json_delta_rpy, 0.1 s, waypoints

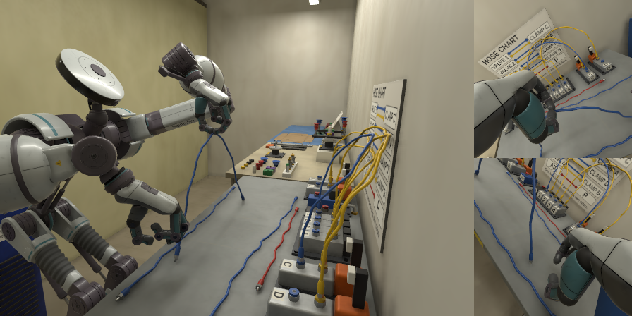R 661 -353 78, 0 0 -100, 91 42 0, 13, tips 24 35 133, 26 82 135, 9 54 93. L 687 -74 305, 5 0 -100, -100 1 -5, 0, tips 24 -47 134, 28 -66 136, 9 -56 78. Base. Camera 1027 -892 433, -30 93 -22, 95 32 1

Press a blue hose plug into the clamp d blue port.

{"right": {"thumb": {"thumb_x": -0.1, "thumb_y": -0.5, "thumb_z": -0.4}, "index": {"index_x": -0.1, "index_y": -0.5, "index_z": -0.1}, "middle": {"middle_x": 0.2, "middle_y": 0.8, "middle_z": -0.7}}, "left": {"position": {"x": 0.2, "y": 0.1, "z": -0.4}, "thumb": {"thumb_x": 0.7, "thumb_y": -8.9, "thumb_z": -5.0}, "index": {"index_x": 0.8, "index_y": 7.9, "index_z": -4.2}, "middle": {"middle_x": 0.0, "middle_y": -0.1, "middle_z": 0.6}}, "base": {"forward": 0.1, "left": 0.0, "turn_left": 0.0}}
